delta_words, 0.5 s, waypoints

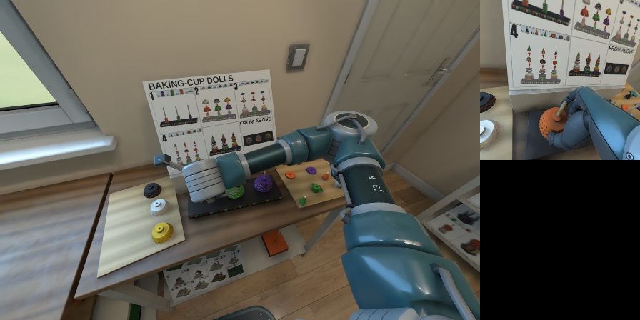R -121 422 324, -33 94 8, 25 0 97, 34, tips 15 13 125, 15 79 125, 6 45 66, -10 42 59, -21 40 54. Base. Head -14 43. Camera 1282, 0 69 73, 100 0 0

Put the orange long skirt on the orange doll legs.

R down 27 near 1 close 19t500507500i500493500m500500500r500500500l500500500 B500500500
